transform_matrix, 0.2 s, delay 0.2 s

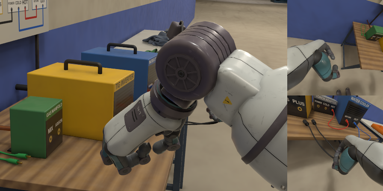R 221 -659 829, 15 14 -98, 71 -71 0, 0, tips 24 48 135, 28 66 136, 8 56 78. L 542 319 1089, -28 -61 -74, -91 -7 40, 13, tips 24 -35 133, 26 -82 135, 9 -55 93. Base. Camera 567 975 1382, -2 -96 -27, -100 1 5
right matrix: 0.691 0.707 0.151 0.221 0.692 -0.707 0.144 -0.659 0.208 0.005 -0.978 0.829; gripper: 0.000; thumb: 0.024 0.048 0.135; index: 0.028 0.066 0.136; middle: 0.008 0.056 0.078
left matrix: 0.297 -0.912 -0.283 0.542 -0.793 -0.070 -0.606 0.319 0.532 0.404 -0.744 1.089; gripper: 0.013; thumb: 0.024 -0.035 0.133; index: 0.026 -0.082 0.135; middle: 0.009 -0.055 0.093
base: 0.000 0.000 0.000

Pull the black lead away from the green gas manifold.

right matrix: 0.620 0.773 0.137 0.232 0.757 -0.635 0.157 -0.693 0.208 0.006 -0.978 0.828; thumb: 0.028 0.070 0.120; index: 0.032 0.046 0.122; middle: 0.008 0.055 0.078
left index: 0.026 -0.082 0.136
